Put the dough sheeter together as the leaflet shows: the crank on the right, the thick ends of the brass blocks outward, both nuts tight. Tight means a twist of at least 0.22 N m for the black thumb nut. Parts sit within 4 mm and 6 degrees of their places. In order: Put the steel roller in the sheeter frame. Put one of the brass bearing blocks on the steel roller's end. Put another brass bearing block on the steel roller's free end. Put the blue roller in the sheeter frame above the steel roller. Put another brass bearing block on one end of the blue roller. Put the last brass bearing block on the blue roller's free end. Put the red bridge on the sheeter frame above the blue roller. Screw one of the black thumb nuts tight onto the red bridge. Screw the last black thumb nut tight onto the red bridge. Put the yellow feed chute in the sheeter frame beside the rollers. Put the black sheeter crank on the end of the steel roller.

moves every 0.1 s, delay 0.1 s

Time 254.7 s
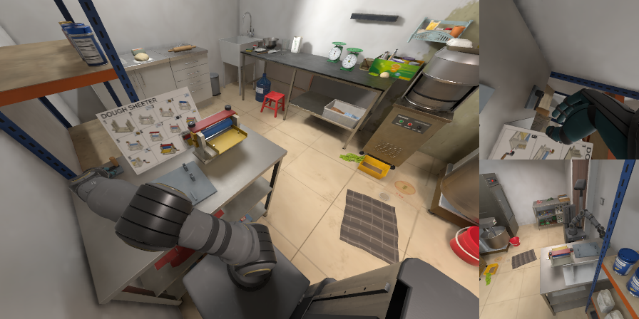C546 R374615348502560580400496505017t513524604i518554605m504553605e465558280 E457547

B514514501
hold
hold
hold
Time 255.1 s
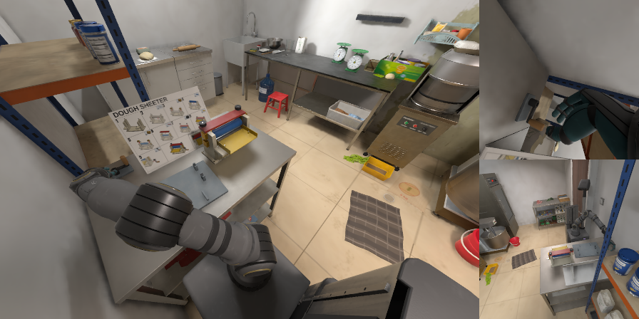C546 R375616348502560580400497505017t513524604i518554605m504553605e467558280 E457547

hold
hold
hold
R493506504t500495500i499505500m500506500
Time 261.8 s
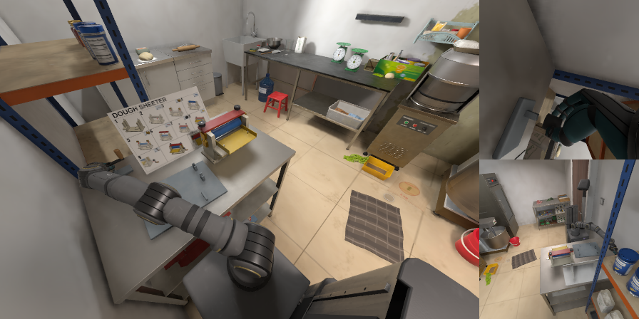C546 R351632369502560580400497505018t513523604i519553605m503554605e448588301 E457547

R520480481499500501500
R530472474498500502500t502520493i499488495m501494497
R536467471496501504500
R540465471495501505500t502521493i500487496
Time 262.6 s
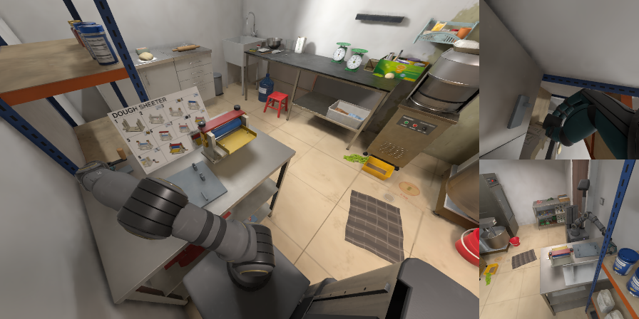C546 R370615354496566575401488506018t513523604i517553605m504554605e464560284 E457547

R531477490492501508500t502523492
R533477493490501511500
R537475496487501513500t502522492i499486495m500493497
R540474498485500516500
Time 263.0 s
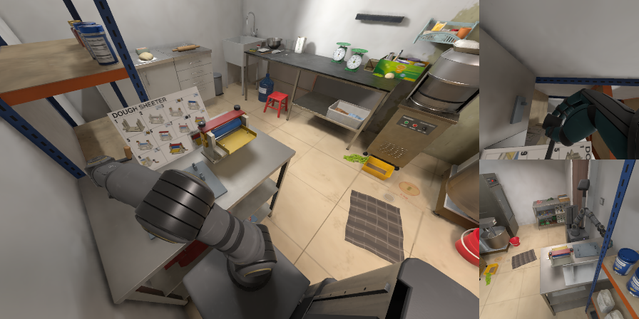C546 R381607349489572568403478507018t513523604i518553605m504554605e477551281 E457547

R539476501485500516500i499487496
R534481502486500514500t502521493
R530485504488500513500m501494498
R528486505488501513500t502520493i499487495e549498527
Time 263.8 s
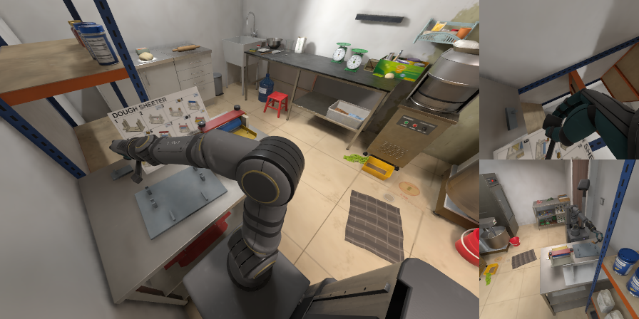C546 R404593349461582542416450520018t513523604i517553605m504554605e513546294 E457547

R533483509485500516500t501519494i500489496
R533483510485500516500
R533483510485500516500
R532484510485500516500t502520493i499488495
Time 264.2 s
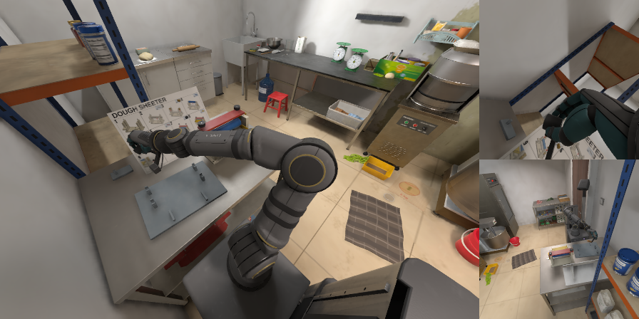C546 R415587351444579527427438530018t513523604i518553605m504554605e532553302 E457547

R531485510485500516500
R531486511485500517500t502521492i499487495m500493497
R531486511485500517500t503524491i500486495m500492497
R528488510486500515500t503525491i500485495
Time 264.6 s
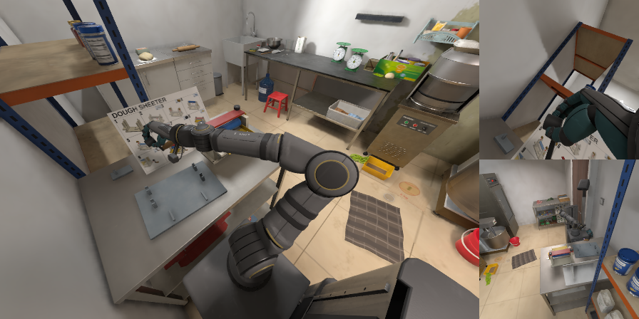C546 R426581354429570514441432542018t512523604i517553605m504554605e545562304 E457547

R522490508489500512500t503525490i499484494
R514493506492500508500i498485494
R507496503t503523492i499486495
hold
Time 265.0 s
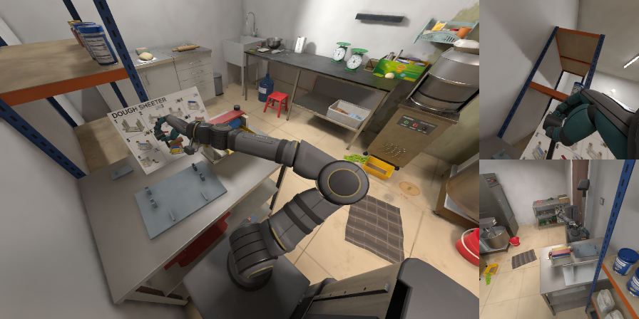C546 R434577357419559504452430552017t513523604i517553605m504554605e552569303 E457547

Rt502521492i500487495m500493497
Rt502520493i499488496
Rt502519494
hold
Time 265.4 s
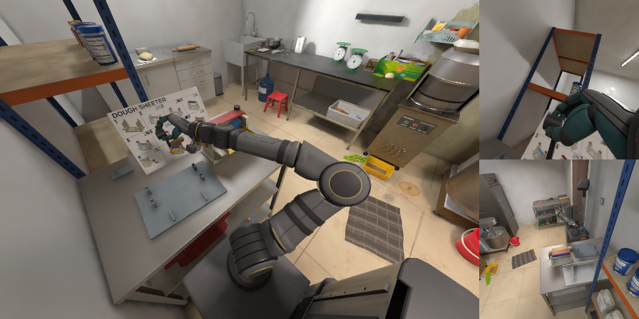C546 R435577357418558503453430554018t513523604i518553605m503554605e553569303 E457547

Rt502518494i499488496m501494497
R498501501i499489496
Rt502519494m500494498
Rt502521492i500487495m500493497
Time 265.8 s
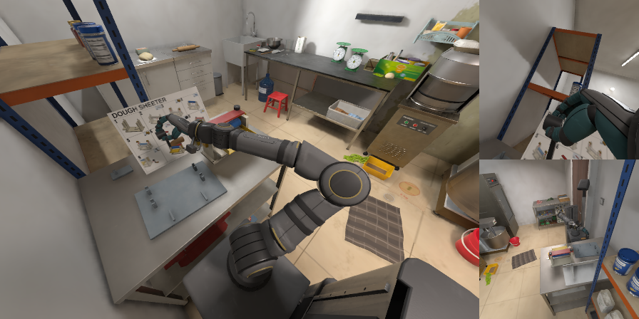C546 R434577357419558503453430553018t513523604i517553605m504554605e553569303 E457547

Rt502523492i500486495
hold
Rt503523491m500492497
hold
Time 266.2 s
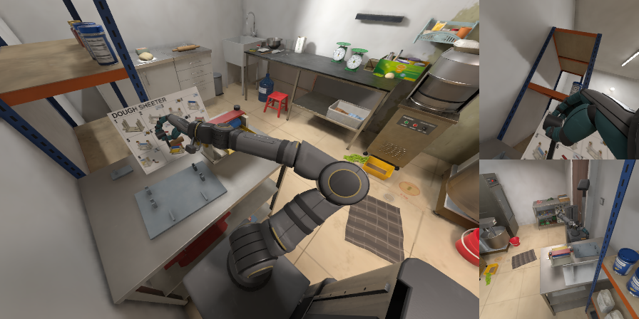C546 R434577357419558503453430553018t512523604i518553605m503554605e553569304 E457547

B499495500
Rt503522492 B497486500
B495474500
B492463500
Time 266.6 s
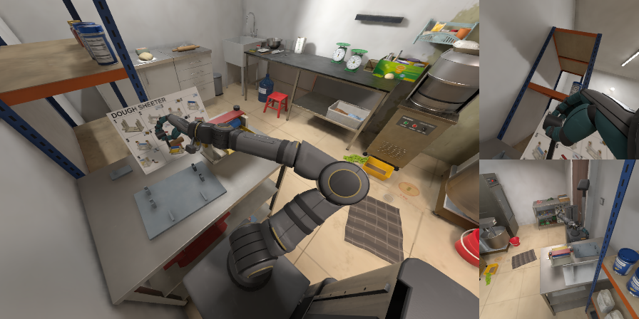C546 R434577357419558503452430553017t513524604i518553605m503554605e553569304 E457547

Rt502521493i499487496 B490453500
B488445500
Rt502520493m501493497 B487438500
Rt502519494i499488496m501494498 B486433500
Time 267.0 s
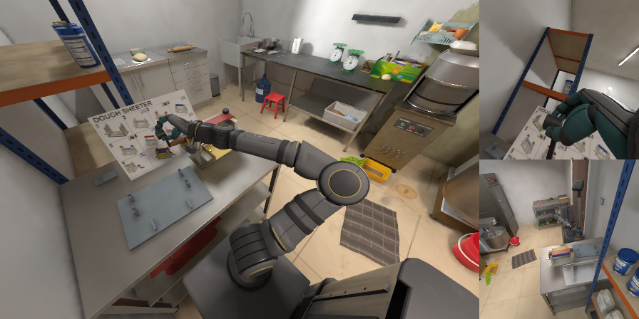C546 R434577357419558503453430553018t513523604i518553605m503554605e553569304 E457547

Rt501518494i499489496 B485430500
B485428500
Rt501517494 B485429501
B486432501
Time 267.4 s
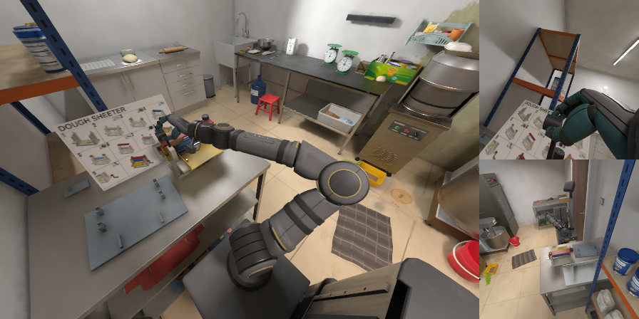C546 R434577357419558503453430553018t513523604i518553605m503555605e553569304 E457547

Rt502518494 B487438500
Rt503521493i499488495m500493497 B489445500
Rt503522492i499487495 B490453500
B492463500
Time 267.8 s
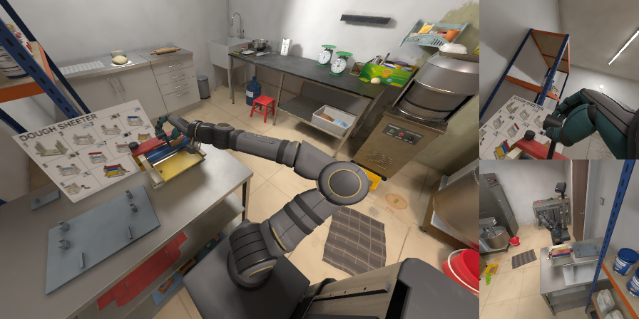C546 R434577357418558503453430554018t512523604i518552605m503554605e552569303 E457547

Rt503524491i499486495m501492497 B494473500
B497485500
hold
hold
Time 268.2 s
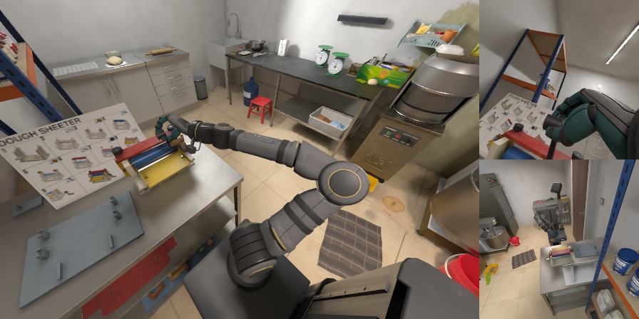C546 R434577357418558503453430554018t513523604i517553605m503554605e552569303 E457547

hold
R500500501t502523492
hold
hold
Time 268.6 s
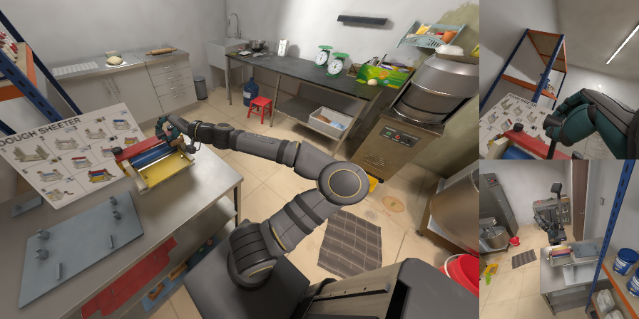C546 R434577357419558503453430553018t513523604i517553605m504554605e553569303 E457547

Rt502521492i500487495m500493497
Rt502521493
Rt502520493i500488496
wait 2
R500485502
R501472506
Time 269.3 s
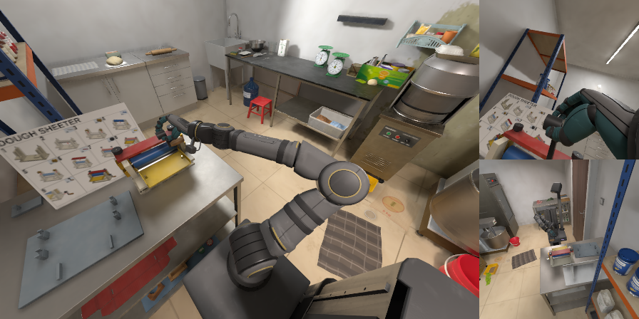C546 R434577357418558503453430553018t513523604i517553605m503554605e553569303 E457547

R504468518
R507477531499499500500e476477494
R509496538e485492512
R509513537
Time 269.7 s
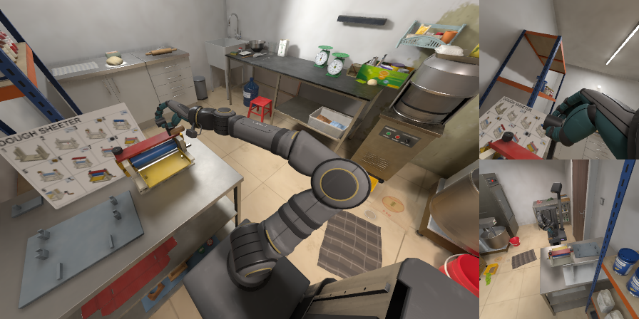C546 R436568364419558503452430554018t513523604i517553605m503554605e545559297 E457547

R508526532499499501500
R507531531
R508537534
R509542538500499500500e502524534
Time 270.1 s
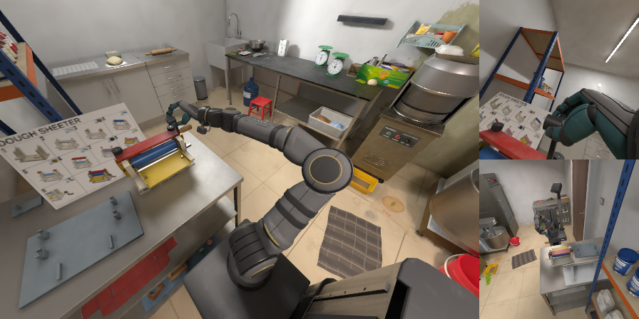C546 R439576375418557501452431554018t513523604i517553605m503554605e544562305 E457547

R510546542e500527536
R510547543499499500500e497528536
R510547542e495528533
R510544539499499499500e493527530
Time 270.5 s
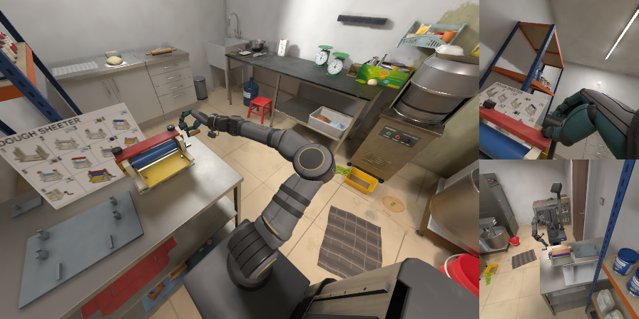C546 R442592389418557499452431553018t513523604i517553605m503554605e544571318 E457547

R509538534e492524525
R507532529
R505535528499500500500
R504541529
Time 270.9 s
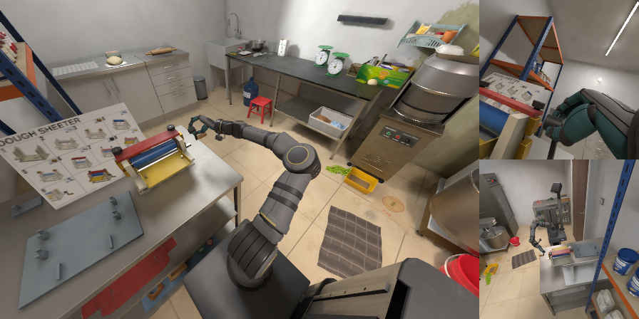C546 R445605401418557498450431553018t513523604i517553605m503554605e541580327 E457547

R500550526
R495553519500499500500e485530521
R490545507e488523515
R488531498e492512508
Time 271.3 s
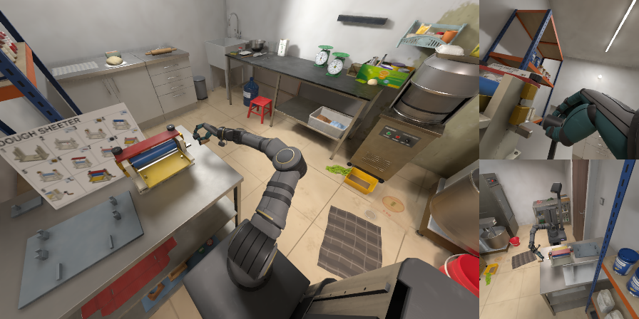C546 R445623409418557496450432553017t513523604i517553605m503554605e537590335 E457547

R491516494
hold
hold
Rt501520493
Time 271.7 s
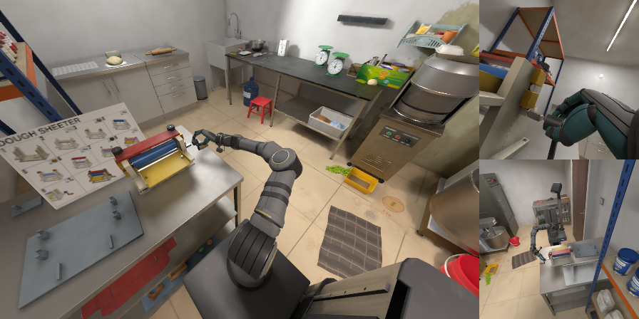C546 R442629408418557496450431553017t513523604i517553605m503554605e535594338 E457547

R499499500
hold
hold
hold
R500499500
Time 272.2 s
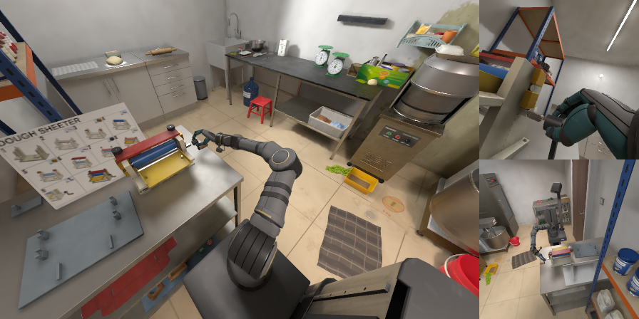C546 R442628408418557496450431553017t512523604i517553605m503554605e535593338 E457547

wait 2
R499500499499499501500
R497500498498498502500
R496500497497498502500
R496499497497498502500
R495499496
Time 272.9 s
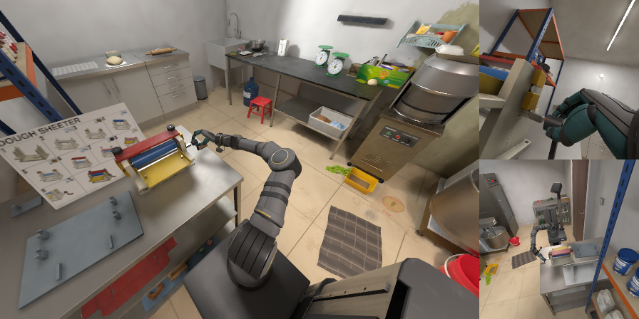C546 R441628407417555494450432553017t512523604i517553605m503554605e534594338 E457547

R494499495499499501500
R493499494
R494499494
R495500495
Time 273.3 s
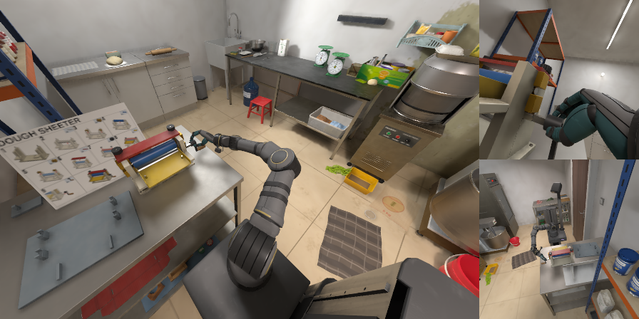C546 R439628406416554492451432554017t512523604i517553605m503554605e534594338 E457547

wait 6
R501499500
hold
hold
R500500500
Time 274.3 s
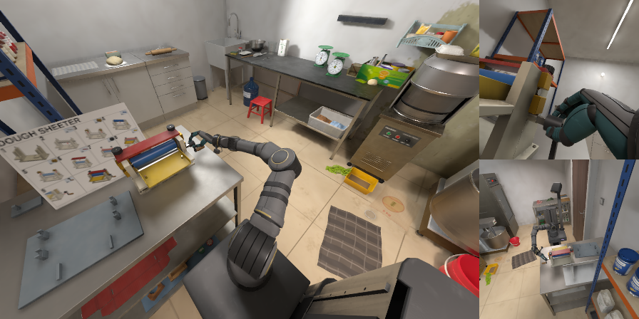C546 R439628404416554492451432554017t512523604i517553605m503554605e535594338 E457547

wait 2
R496500497
R492500493
R490499491
R491499491
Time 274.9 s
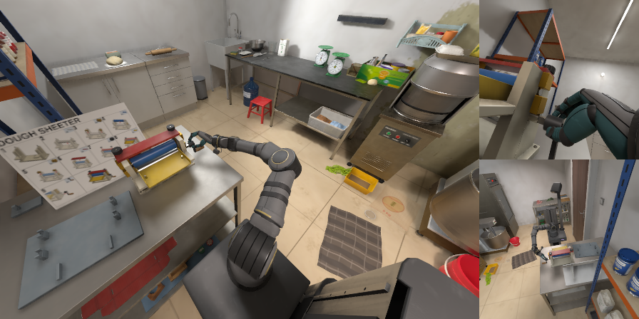C546 R437628404416554492451432554017t512523604i517553605m503554605e535594338 E457547

R494499494
hold
hold
R498500499
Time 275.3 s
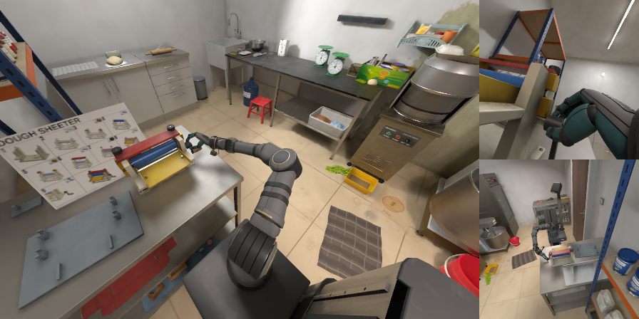C546 R435628401416554492451432554017t512524604i517553605m503555605e535594337 E457547

R497500498
R496500497
hold
R496500497
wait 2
R498500499t502510497i500494498m501496498
R499500500t501500500i500499500m500499500
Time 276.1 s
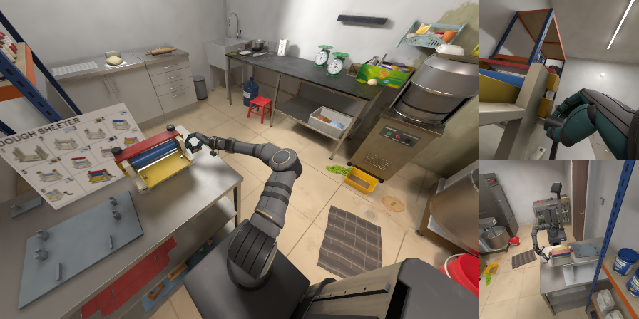C546 R435628401416554492451432554017t511524604i517553605m503555605e535594337 E457547

Rt500499500i500501500m500501500
R500499500t500499500i500502500m500502500
R505496500t500499500i500502500m500503500
R511491499t500498500i500503500m500503500
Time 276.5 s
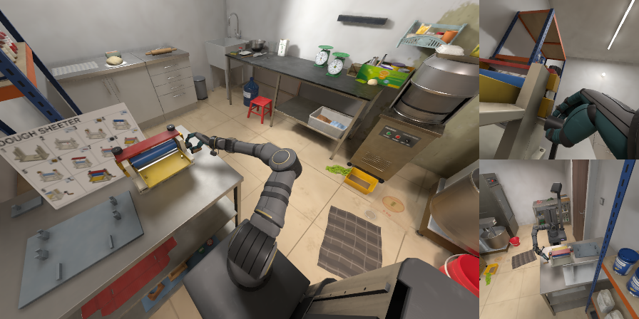C546 R435628401416554492451432554022t511521604i517555605m503556605e535594338 E457547

R519482495501501498500t501492500i500509500m500508500
R524473490501502497500t501493500
R526463481503504494500i501506500
R525458473504506493500
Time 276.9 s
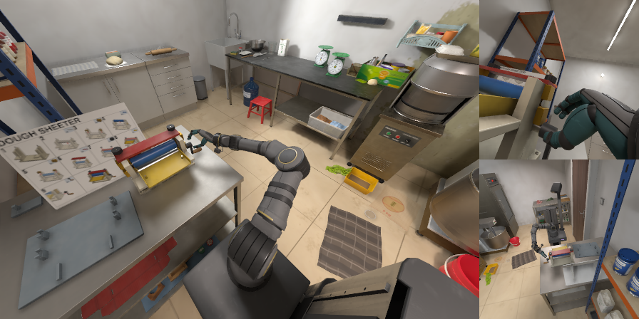C546 R442621399417556494450433554036t512515604i517563605m503564605e538588334 E457547

R524455468506507491500t501500500e521454451
R523454466506507490500i500501500e515453445
R523454467506507490500
R521456468505506491500
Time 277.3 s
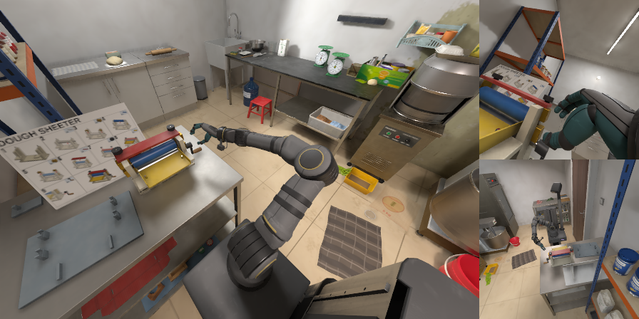C546 R451606389424565505448434554038t513514604i518564605m503565605e546573318 E457547

R517465473504505492500
R512474480503503494500
R507485489
hold
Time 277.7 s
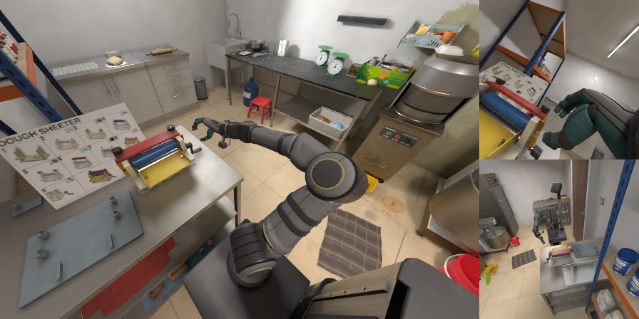C546 R457595380431571513445437555038t513514604i518565605m503565605e544559299 E457547

R500498499500500500500
hold
hold
R500500501
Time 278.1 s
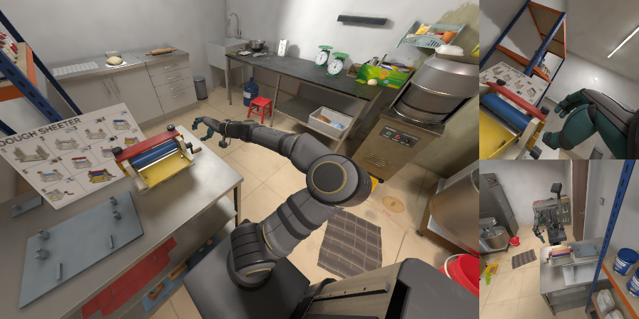C546 R457594379431571513445437554038t513514604i518565605m503565605e543558296 E457547

hold
hold
hold
hold
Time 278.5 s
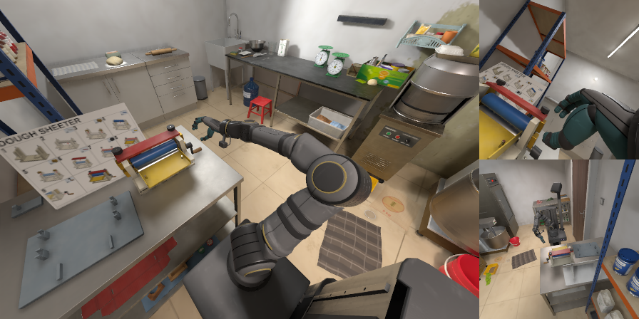C546 R458594379431571513445437554038t513514604i518565605m503565605e543558296 E457547

hold
hold
hold
hold
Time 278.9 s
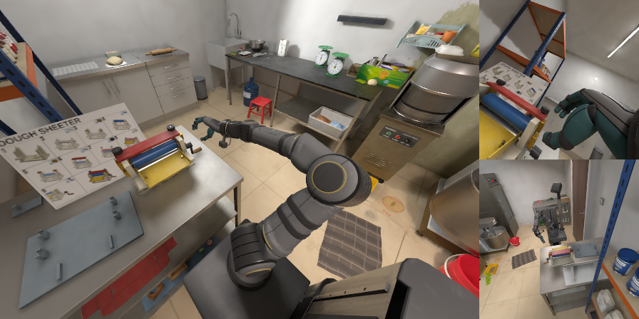C546 R458594379431571513445437554038t513514604i518565605m503565605e543558296 E457547

done
